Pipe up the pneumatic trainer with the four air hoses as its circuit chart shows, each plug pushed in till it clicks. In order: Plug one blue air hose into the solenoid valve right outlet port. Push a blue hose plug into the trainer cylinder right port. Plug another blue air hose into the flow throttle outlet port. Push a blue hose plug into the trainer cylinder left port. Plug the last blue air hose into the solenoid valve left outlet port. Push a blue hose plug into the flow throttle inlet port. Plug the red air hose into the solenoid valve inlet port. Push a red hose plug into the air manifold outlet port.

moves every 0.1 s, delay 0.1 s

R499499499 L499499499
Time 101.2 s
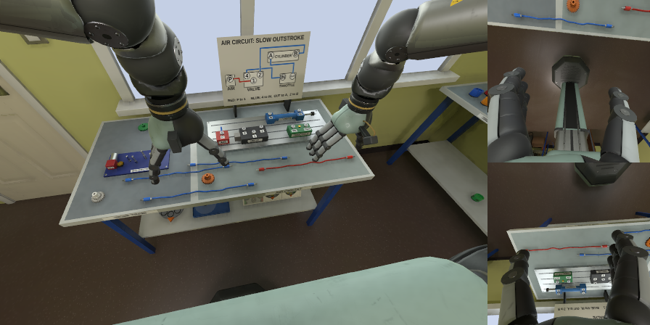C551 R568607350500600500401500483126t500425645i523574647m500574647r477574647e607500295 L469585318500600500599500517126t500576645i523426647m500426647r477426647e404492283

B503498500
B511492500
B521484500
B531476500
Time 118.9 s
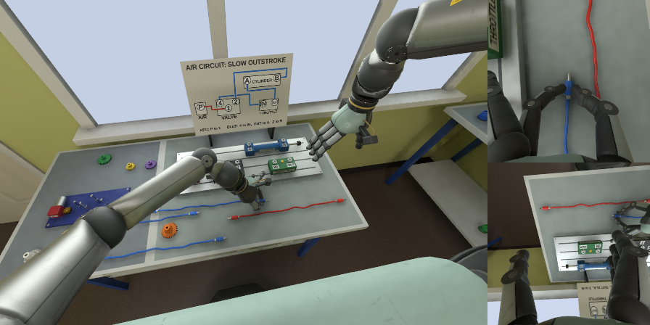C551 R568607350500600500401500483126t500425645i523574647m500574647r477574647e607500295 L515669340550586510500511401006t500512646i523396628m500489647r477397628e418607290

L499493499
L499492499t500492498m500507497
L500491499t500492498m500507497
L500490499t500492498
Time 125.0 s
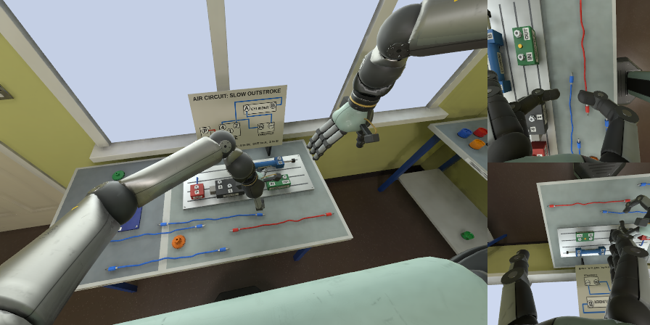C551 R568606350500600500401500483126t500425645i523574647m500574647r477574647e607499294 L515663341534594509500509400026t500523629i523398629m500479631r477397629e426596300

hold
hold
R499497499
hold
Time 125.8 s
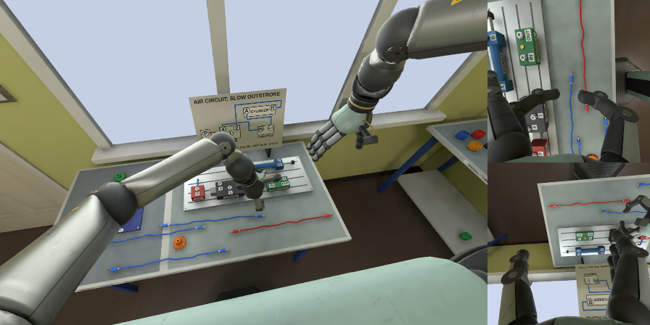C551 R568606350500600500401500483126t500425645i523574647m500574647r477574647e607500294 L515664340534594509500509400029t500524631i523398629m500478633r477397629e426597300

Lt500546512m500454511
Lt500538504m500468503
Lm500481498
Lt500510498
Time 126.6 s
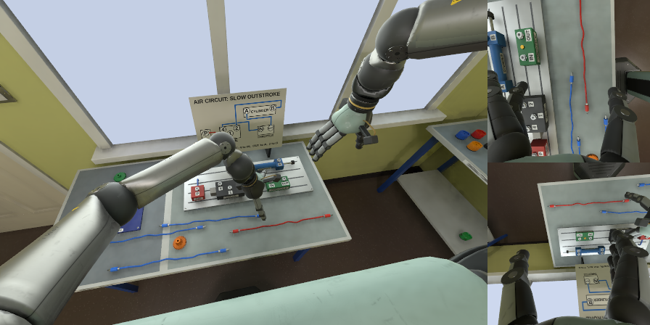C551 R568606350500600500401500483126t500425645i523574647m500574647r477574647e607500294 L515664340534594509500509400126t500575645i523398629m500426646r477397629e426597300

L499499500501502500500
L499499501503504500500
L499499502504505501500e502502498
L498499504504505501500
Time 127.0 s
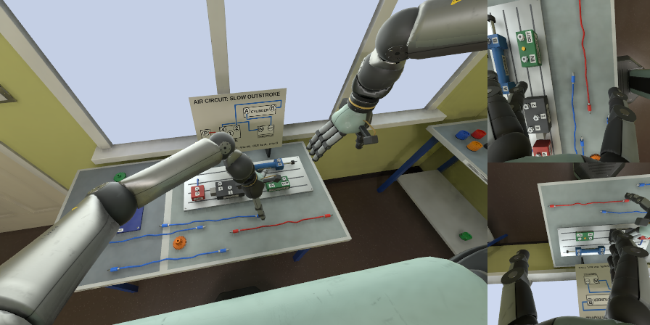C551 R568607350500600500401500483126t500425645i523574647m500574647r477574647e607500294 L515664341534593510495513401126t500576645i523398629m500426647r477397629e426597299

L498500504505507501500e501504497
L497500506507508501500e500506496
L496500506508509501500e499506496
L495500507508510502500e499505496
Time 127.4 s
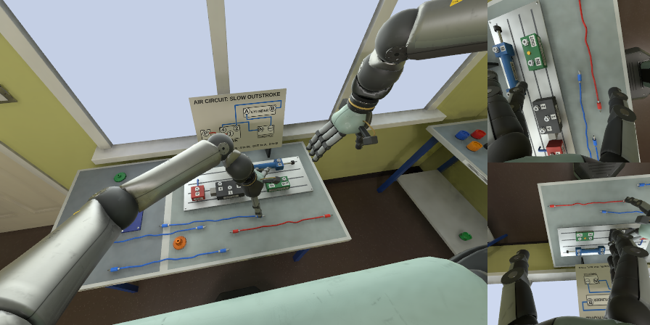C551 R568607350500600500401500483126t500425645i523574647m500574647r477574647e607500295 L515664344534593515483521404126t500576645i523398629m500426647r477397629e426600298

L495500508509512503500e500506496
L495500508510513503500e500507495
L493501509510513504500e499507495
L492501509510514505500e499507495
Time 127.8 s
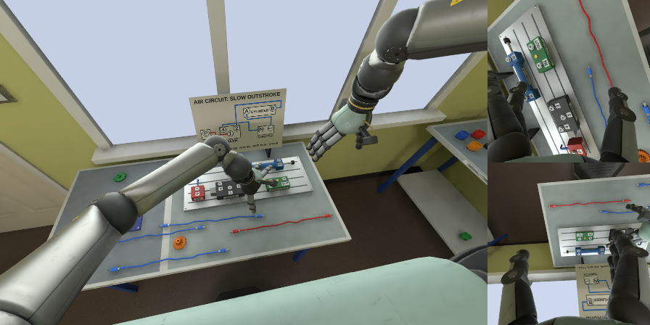C551 R568607350500600500401500483126t500425645i523574647m500574647r477574647e607500295 L512665349533592521464533413126t500576645i523398629m500426647r477397629e425603295

L490501510511515506500e499508494
L489502510511515507500e499508493
L487502511511516508500e499508492
L485503510511516509500e498509491
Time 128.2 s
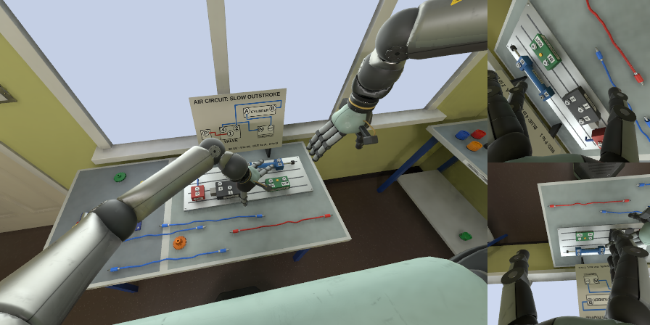C551 R568607350500600500401500483126t500425645i523574647m500574647r477574647e607500295 L508666354529591528441541430126t500576645i523398629m500426647r477397629e424606292

L483503510511516510500e498509491
L481504509511517512500e498510491
L480504509510518513500e499509491
L478505508509519514500e499509491
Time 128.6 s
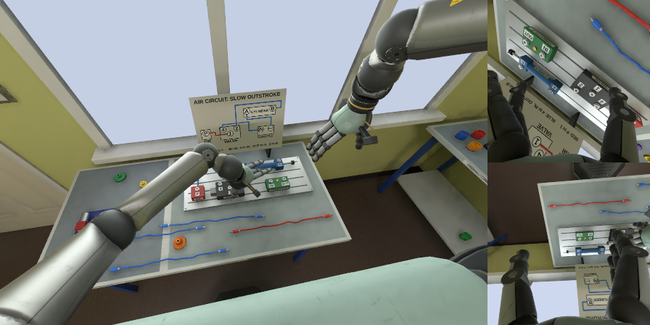C551 R568607350500600500401500483126t500425645i523574647m500574647r477574647e607500295 L500668359522591536420538454126t500576645i523398629m500426647r477397629e423610288

L476505507508518515500e498509490
L473506506507518517500e498510490
L472507504506519518500e498509489
L470507503504519518500e498509489
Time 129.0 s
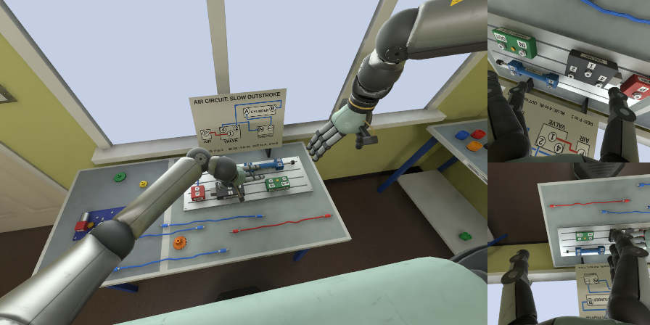C551 R568607350500600500401500483126t500425645i523574647m500574647r477574647e607500295 L489671362511591540404520482126t500576645i523398629m500426647r477397629e422615283

L469507501502519518500e498508489
L468508499501519519500e498509489
L468509497500519519500e497508489
L467509495498519519500e498508489
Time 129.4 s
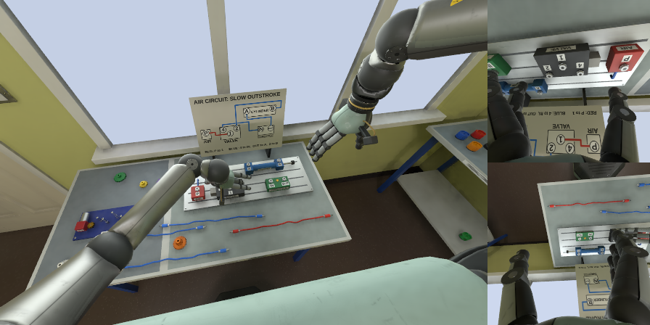C551 R568607350500600500401500483126t500425645i523574647m500574647r477574647e607500295 L475675363498591541401492511126t500576645i523398629m500426647r477397629e421619278

L466509494496519519500e498507488
L465509492494518519500e498507489
L466508490493518518500e498506489
L466508488492518517500e497506489
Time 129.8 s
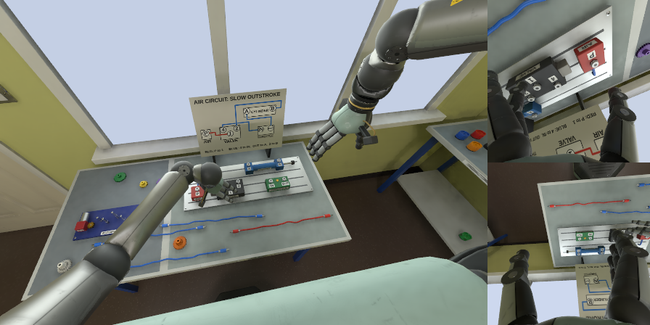C551 R568607350500600500401500483126t500425645i523574647m500574647r477574647e607500295 L460679360483592536413469539126t500576645i523398629m500426647r477397629e420622272

L466508486490518517500e497505490
L468508485489517516500e498505490
L469507484488516514500e498505490
L470507483487516513500e498505491
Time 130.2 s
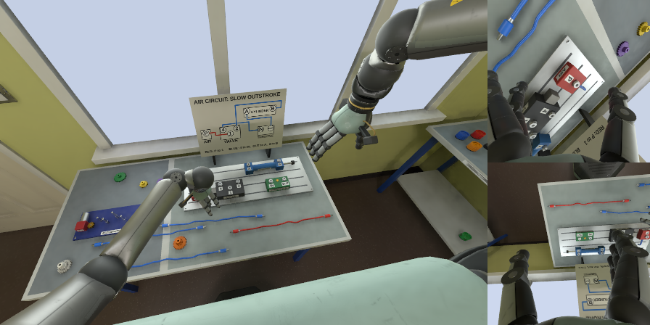C551 R568607350500600500401500483126t500425645i523574647m500574647r477574647e607500295 L446683354470591527436459565126t500576645i523398629m500426647r477397629e419625267

L471507482487515513500
L472506482487514511500e497504492
L473505482486514510500e498504490
L476504482486513509500
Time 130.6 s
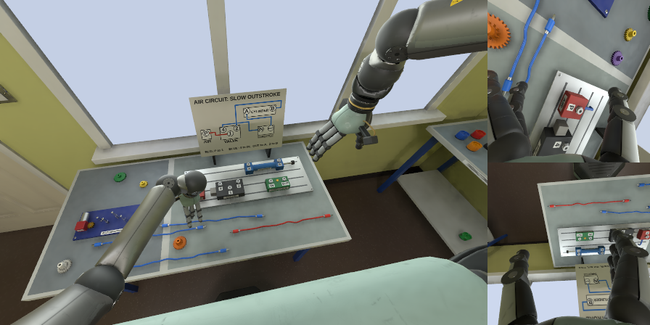C551 R568607350500600500401500483126t500425645i523574647m500574647r477574647e607500295 L433686347459590517459466585126t500576645i523398629m500426647r477397629e417627262

L478503482486512508500e498503493
L480503483487511507500
L481503483487510506500
L483503484488509505500e498502494
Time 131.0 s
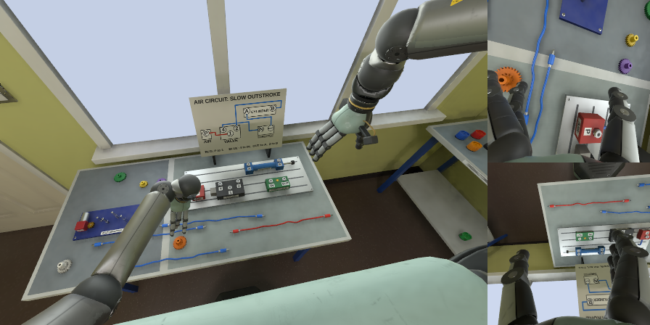C551 R568607350500600500401500483126t500425645i523574647m500574647r477574647e607500295 L424687339452587506478481596126t500576645i523398629m500426647r477397629e417629259

L485502486489508504500
L486501486490507503500
L488500488492506502500
L491501490493505502500e497500497
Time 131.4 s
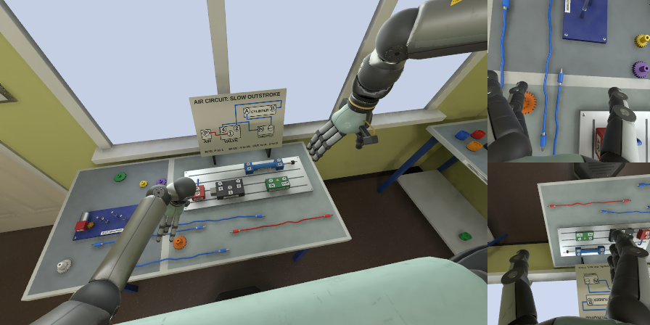C551 R568606350500600500401500483126t500425645i523574647m500574647r477574647e607500295 L419688334448585499489495599126t500576645i523398629m500426647r477397629e417630256

L492501492494503502500
L494500493496502501500
L496500495497502501500
hold
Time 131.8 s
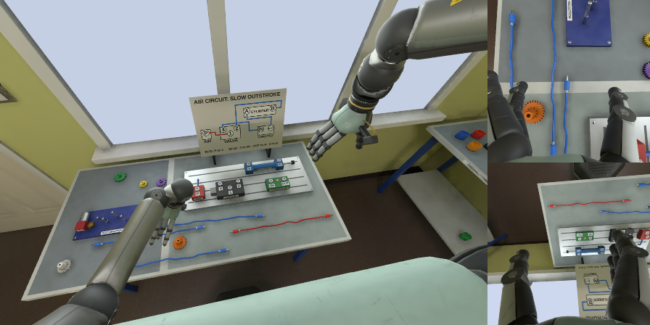C551 R568607350500600500401500483126t500425645i523574647m500574647r477574647e607500295 L416689331446584495493502600126t500576645i523398629m500426647r477397629e416630254

L499499498
hold
hold
hold
L499501499t500498500m500503500
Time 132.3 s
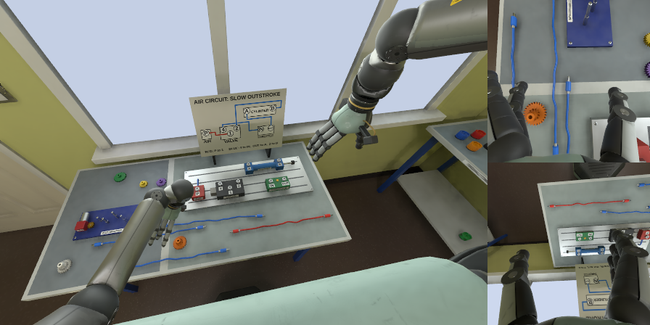C551 R568607350500600500401500483126t500425645i523574647m500574647r477574647e607500295 L416689331446584495494502600126t500576645i523398629m500426647r477397629e416630254

L499503499500500501500t500494500m500506500
L499505499500500502500t500491500m500509500
L498507499500499502500t500490500m500510500
L498508499500499502500t500490499m500510499
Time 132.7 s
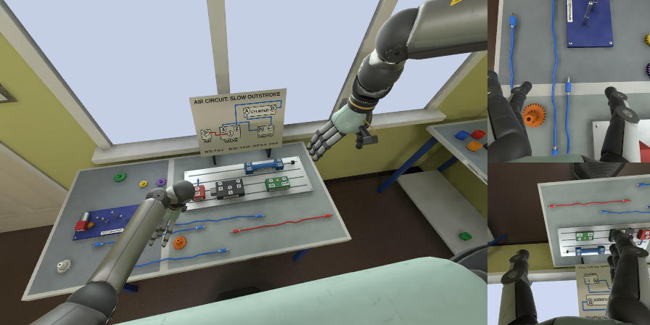C551 R568607350500600500401500483126t500425645i523574647m500574647r477574647e607500295 L415691331444582495493502600113t500567646i523398629m500436647r477397629e415629256

L499508499500499503500t500492499m500510499
L499507499500500503500t500494500m500510500
L499507499500500503500t500494500m500510500
L498507499500499502500t500493500m500511500
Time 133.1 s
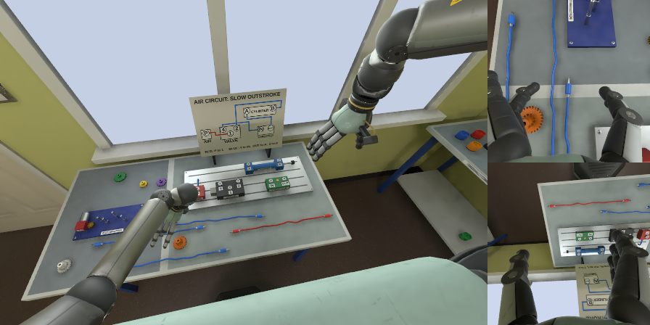C551 R568607350500600500401500483126t500425645i523574647m500574647r477574647e607500295 L415694331440580494492502600093t500559645i523398629m500448647r477397629e414628259

L498507499500499502500t500492500m500512500
L498508498500500502500t500492499m500512500
L498507498501499503500t500492499m500512500
L498505498t500491500m500511500
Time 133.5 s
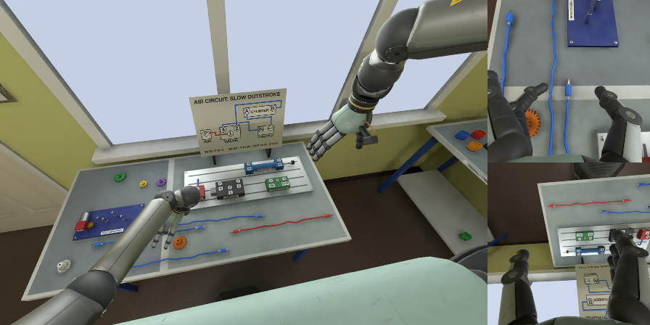C551 R568607350500600500401500483126t500425645i523574647m500574647r477574647e607500295 L414698331437577493491501600070t500550645i523398629m500463647r477397629e414627261

L499504499500500501500t500491500m500511500
L500504499t500491500m500512500
L501504499t500491500m500512500
L500505499t500490500m500505500
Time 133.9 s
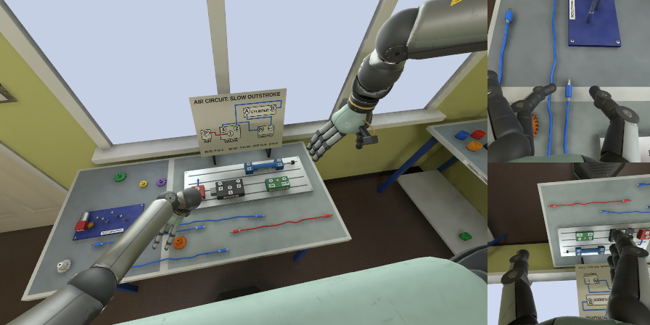C551 R568607350500600500401500483126t500425645i523574647m500574647r477574647e607500295 L414700331436577493491501600047t500540645i523398629m500476647r477397629e414626262

L499507499t500489500m500505500
L499508499t500488500
L499508499t500488500m500502500
L499508499t500499500m500503500
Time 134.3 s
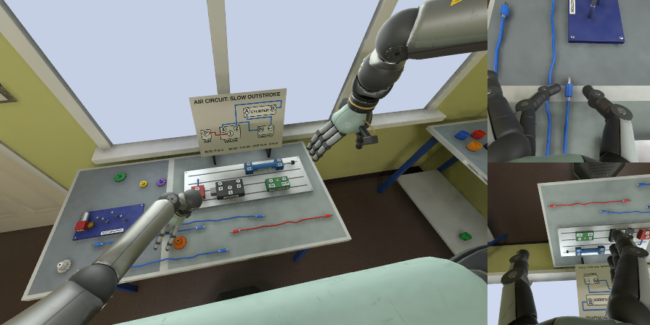C551 R568607350500600500401500483126t500425645i523574647m500574647r477574647e607500295 L414703331436577493491501600030t500528645i523398629m500481647r477397629e414625264

L500507499t500495498i500502502m500510497r500503502
L500505499t500497500i500499500m500499500r500501500
L500504499t500495500m500497500r500499499
hold
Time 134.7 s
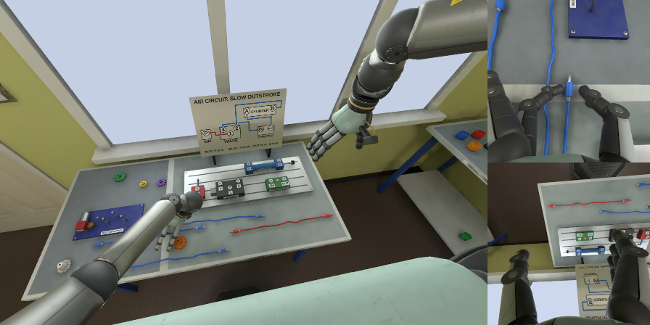C551 R568607350500600500401500483126t500425645i523574647m500574647r477574647e607500295 L414706331436577493491501600024t500524644i523397629m500483646r477399630e414625265

Lt500499500m500502500r500499500
Lt500494498i500502502m500512496r500503503
Lt500488496i500505504m500520493r500506505
Lt500501501i500497497m500504501r500499499
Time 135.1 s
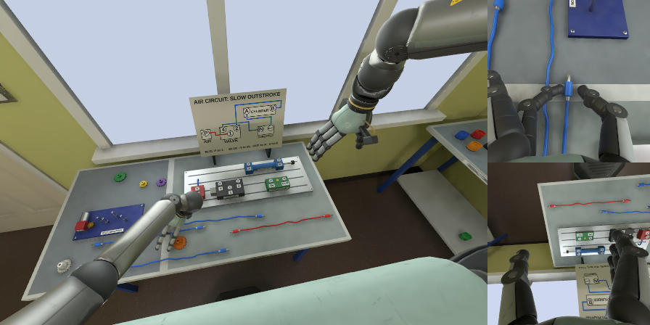C551 R568607350500600500401500483126t500425645i523574647m500574647r477574647e607500295 L414706331436577494491501600010t500520643i523400632m500492643r477400631e414625265

Lt500495502i500497497m500504501r500496496
Lt500494501i500496496m500504500r500495495
L499501498i500498498m500504500r500497497
Lm500504500r500499499
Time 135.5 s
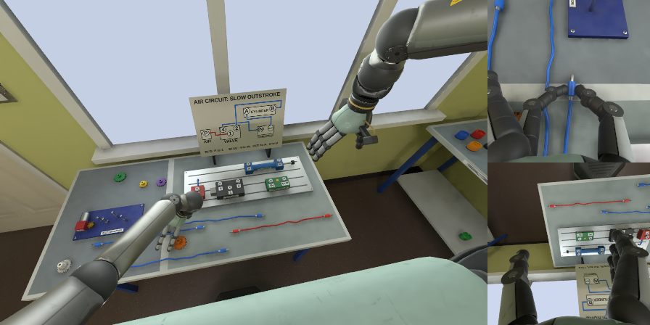C551 R568607350500600500401500483126t500425645i523574647m500574647r477574647e607500295 L414706331436577494491501600008t500518645i523397629m500492645r477396627e414625266

Lr500501501
Lm500506498r500501501
Lm500508496
Lm500509496
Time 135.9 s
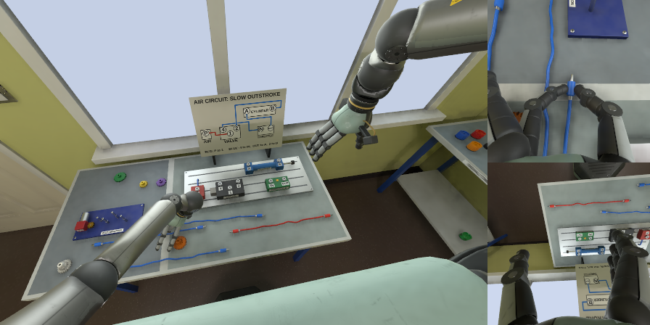C551 R568607350500600500401500483126t500425645i523574647m500574647r477574647e607500295 L414706331436577494491501600008t500518645i523397628m500492646r477396628e414625266

hold
hold
L499498497
L499495497
L500492499
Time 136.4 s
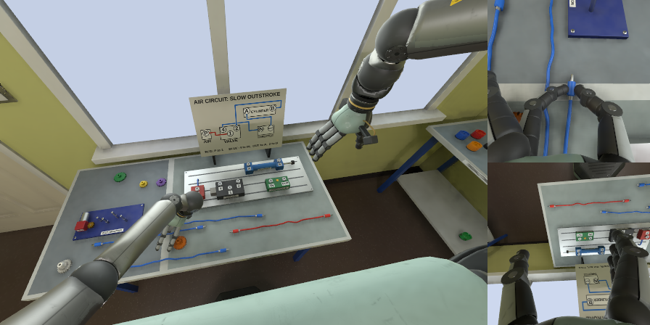C551 R568607350500600500401500483126t500425645i523574647m500574647r477574647e607500295 L415705331436577493491501600007t500518646i523397628m500493646r477396628e414625264

L501490500
L501490499
L501491499
hold
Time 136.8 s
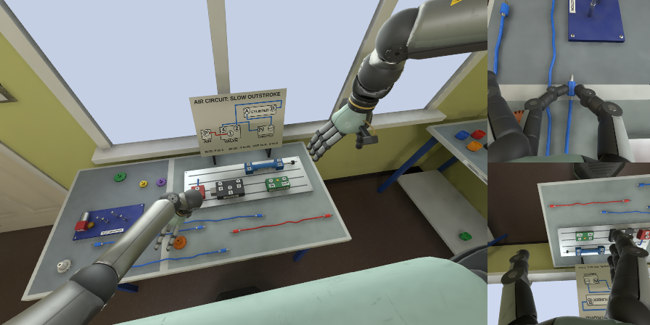C551 R568606350500600500401500483126t500425645i523574647m500574647r477574647e607500295 L415702331436577493491501600007t500518646i523397628m500493646r477396628e414626263

L500498499
hold
hold
hold
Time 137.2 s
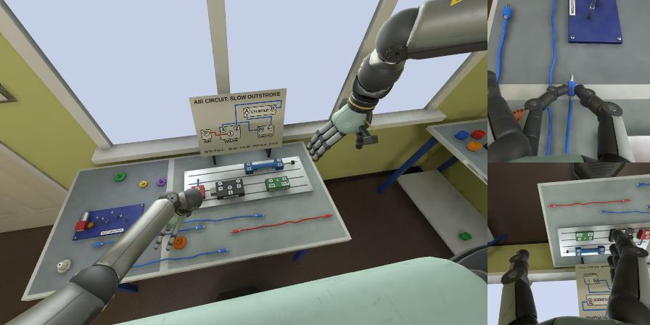C551 R568607350500600500401500483126t500425645i523574647m500574647r477574647e607500295 L415701331436577493491501600007t500518646i523397628m500493646r477396628e414626263

hold
L500500499
hold
hold
L500499499
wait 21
L500495499503499498500
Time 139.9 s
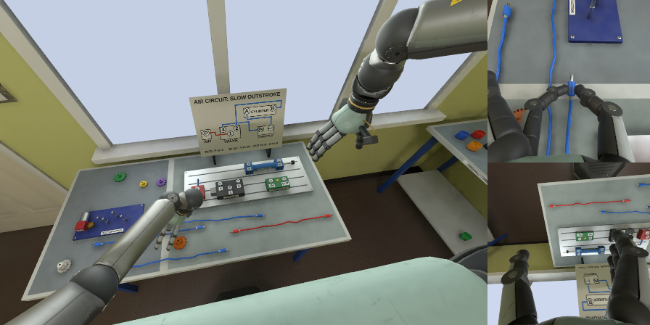C551 R568607350500600500401500483126t500425645i523574647m500574647r477574647e607500295 L415701331436577493491501600007t500518646i523397628m500493646r477396628e414626263

L500490499506498495500
L500486499509496493500
L501483499511495491500
L501482499512495490500
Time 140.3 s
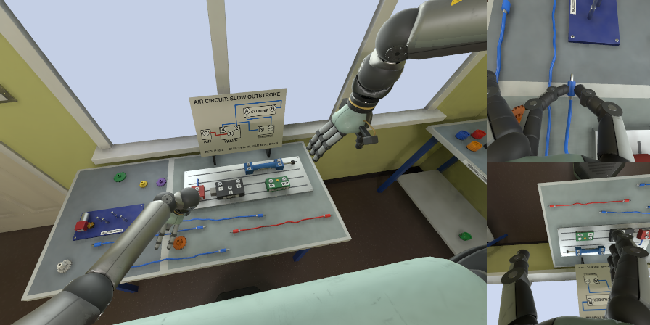C551 R568607350500600500401500483126t500425645i523574647m500574647r477574647e607500295 L416697331443582499486492599004t500517645i523397628m500495645r477396628e411628255

L501483499512496490500m500498500
L502484500511496490500m500497501
L502485500511495490500
L503486500511496489500
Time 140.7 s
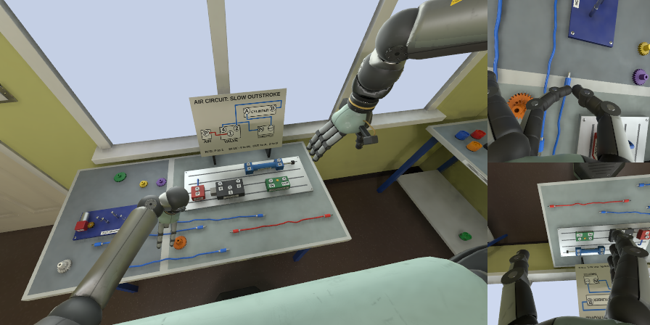C551 R568606350500600500401500483126t500425645i523574647m500574647r477574647e607500295 L417690332456589510477478595000t500514645i523397628m500497644r477396628e409630245

L503487499511496489500
L504488499511496488500
L504489500510496488500
L504490500510497488500
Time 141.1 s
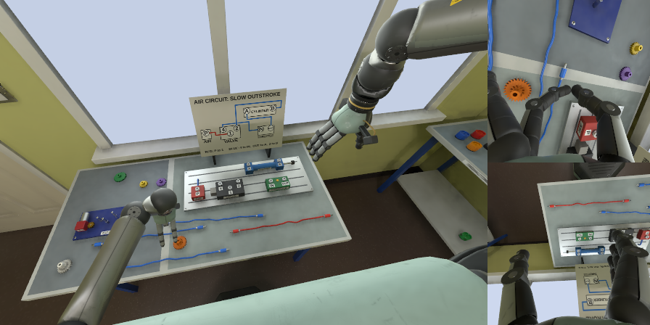C551 R568607350500600500401500483126t500425645i523574647m500574647r477574647e607500295 L419685332471593522467468589000t500513644i523397628m500496644r477396628e411632236

L505491500510497487500
L506492500509497487500
L505493501509497487500e526506483
L505494501508497486500
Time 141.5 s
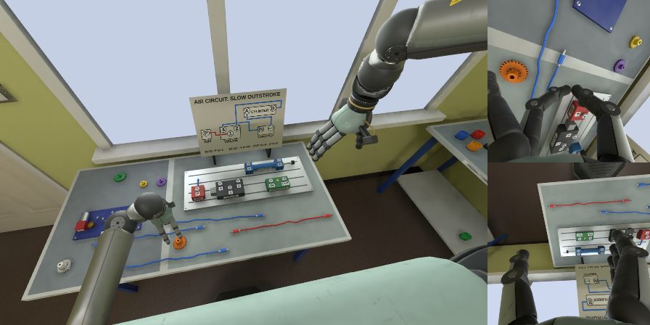C551 R568607350500600500401500483126t500425645i523574647m500574647r477574647e607500295 L422681333488593534456464583000t500513644i523397628m500496644r477396628e420635227

L506495500508497486500
L506496501508498486500
L505497501507498486500
L506499501506498486500
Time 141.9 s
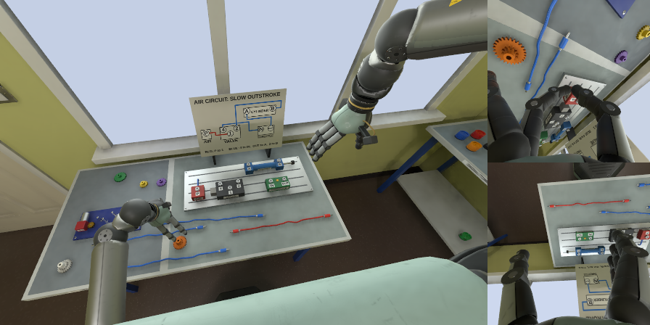C551 R568607350500600500401500483126t500425645i523574647m500574647r477574647e607500295 L425680334506589544446466577000t500513644i523397628m500496644r477396628e437637227

L507500501505499485500
L507500500505500485500
L508500501505500484500e501500512
L508501501504500484500e485500506
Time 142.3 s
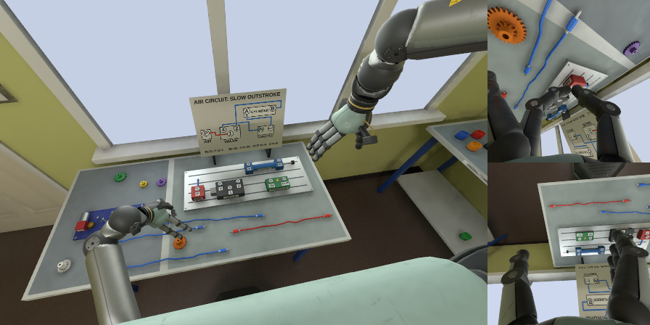C551 R568607350500600500401500483126t500425645i523574647m500574647r477574647e607500295 L429679335524582551438473573000t500513644i523397628m500496644r477396628e444637232

L507501501503500484500e478501503
L507502501503501484500e476500502
L508503501502502484500e475499502
L508503502502502484500e475498503
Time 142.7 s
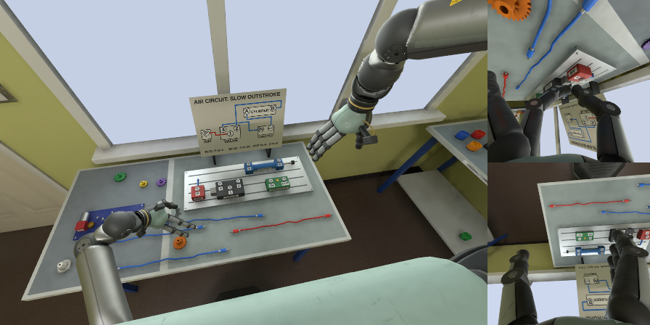C551 R568607350500600500401500483126t500425645i523574647m500574647r477574647e607500295 L433680336543572555433485573000t500513644i523397628m500496644r477396628e435637233

L508503501501502484500e476498504
L507502501501502487500
L505501500501502491500e487498504
hold
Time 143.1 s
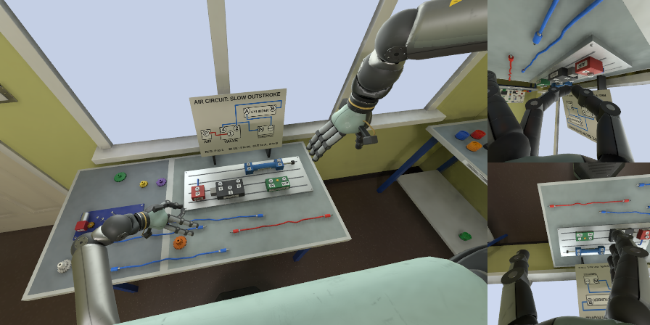C551 R568607350500600500401500483126t500425645i523574647m500574647r477574647e608500295 L437681337558561554433498574000t500513644i523397628m500496644r477396628e427636234

L500500499
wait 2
Lm500499501
Lt500508503m500490504
Lt500529507m500470508
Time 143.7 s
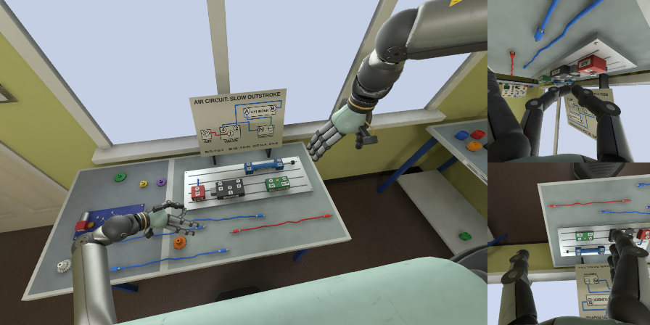C551 R568607350500600500401500483126t500425645i523574647m500574647r477574647e607500295 L437681337560559554434499575000t500513645i523397628m500495645r477396628e426636234

Lt500545505i500501501m500446505r500501501
Lt500551499m500446500
Lt500539495
Lt500523494m500478494
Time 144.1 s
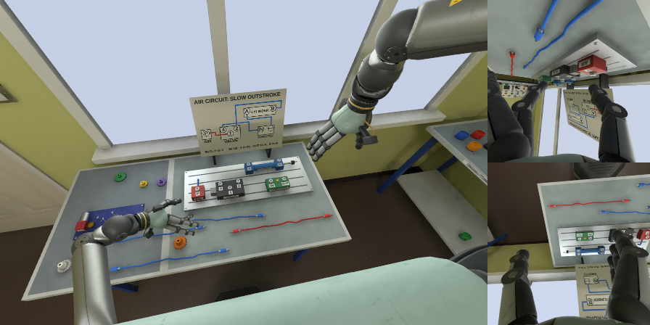C551 R568607350500600500401500483126t500425645i523574647m500574647r477574647e607500295 L437681337560559554434499575099t500558651i523397629m500441651r477397629e426636234

Lt500512495
Lt500507497
Lt500502498m500500499
L497499498499501503500t500497499m500505500e492499500
